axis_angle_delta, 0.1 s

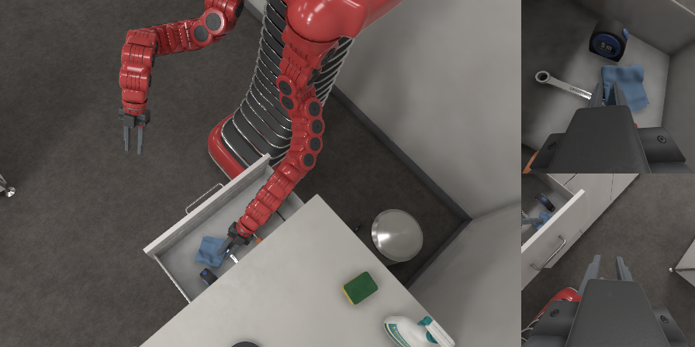R 639 1 277, 46 32 -83, 57 -82 0, 29. L 612 406 21, 69 6 -72, 40 -86 31, 19. Camera 739 561 1395, -29 -21 -93, -75 66 9

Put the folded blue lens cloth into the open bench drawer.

right position: 0.0 0.0 0.0
left position: 0.0 -0.2 -0.1; rotation: -0.40 0.91 -0.13 0.1; gripper: 1.7
